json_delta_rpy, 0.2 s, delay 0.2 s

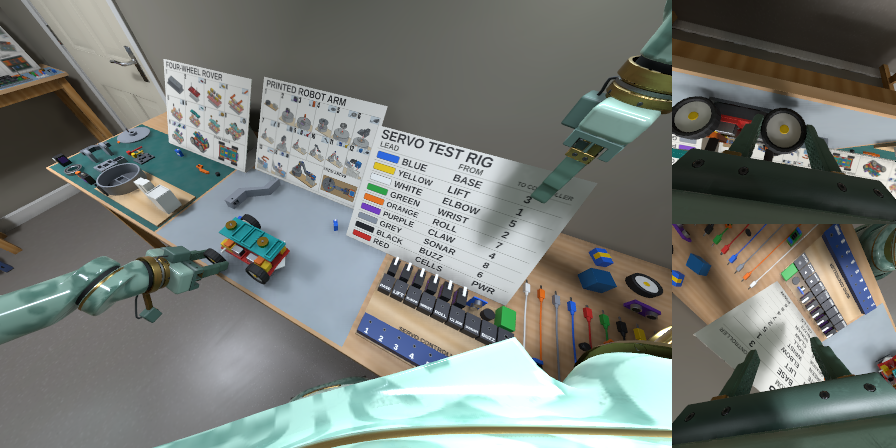R 308 -406 307, 0 0 -100, -38 92 0, 71. L 471 212 45, 51 -49 -70, 69 72 0, 57. Base. Camera 133 -18 535, 60 -15 -78, -24 -97 0

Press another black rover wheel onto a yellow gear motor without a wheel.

{"left": {"position": {"x": 2.3, "y": -2.9, "z": 0.3}, "rotation": {"roll": 0.0, "pitch": -0.1, "yaw": 0.5}, "grip": 0.44}}
